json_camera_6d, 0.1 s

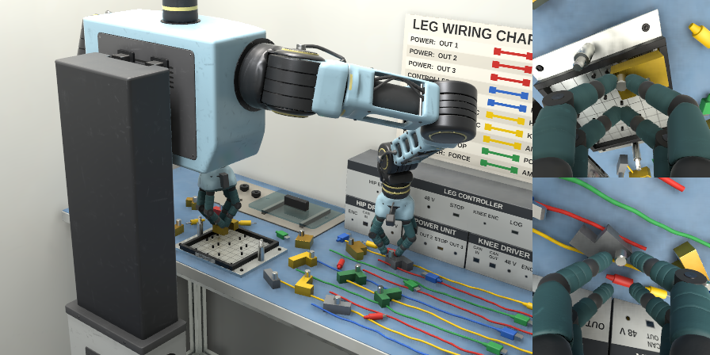R 280 150 1669, 3 88 48, -96 -10 24, 16, tips 19 -16 131, 19 16 131, -19 16 131, -19 -16 131. L -106 99 1746, 7 95 31, 86 -21 46, 5, tips 19 10 130, 19 -11 131, -19 -5 130, -19 5 130. Base. Camera 787, 1 -93 -37
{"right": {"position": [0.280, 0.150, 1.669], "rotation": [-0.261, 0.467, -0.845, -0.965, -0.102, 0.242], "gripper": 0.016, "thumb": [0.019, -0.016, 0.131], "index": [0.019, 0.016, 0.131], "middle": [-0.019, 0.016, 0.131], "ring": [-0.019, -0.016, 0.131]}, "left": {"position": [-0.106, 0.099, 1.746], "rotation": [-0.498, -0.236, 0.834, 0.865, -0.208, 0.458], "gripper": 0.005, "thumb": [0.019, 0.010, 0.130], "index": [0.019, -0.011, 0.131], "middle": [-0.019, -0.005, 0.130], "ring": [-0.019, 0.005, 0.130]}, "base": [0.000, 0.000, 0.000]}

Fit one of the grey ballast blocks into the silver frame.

{"right": {"position": [0.280, 0.151, 1.669], "rotation": [-0.261, 0.469, -0.844, -0.965, -0.101, 0.242], "gripper": 0.016, "thumb": [0.019, -0.016, 0.131], "index": [0.019, 0.016, 0.131], "middle": [-0.019, 0.016, 0.131], "ring": [-0.019, -0.016, 0.131]}, "left": {"position": [-0.107, 0.102, 1.747], "rotation": [-0.494, -0.233, 0.838, 0.867, -0.205, 0.454], "gripper": 0.000, "thumb": [0.019, -0.010, 0.119], "index": [0.019, 0.021, 0.110], "middle": [-0.019, 0.023, 0.110], "ring": [-0.019, -0.024, 0.110]}, "base": [0.000, 0.000, 0.000]}
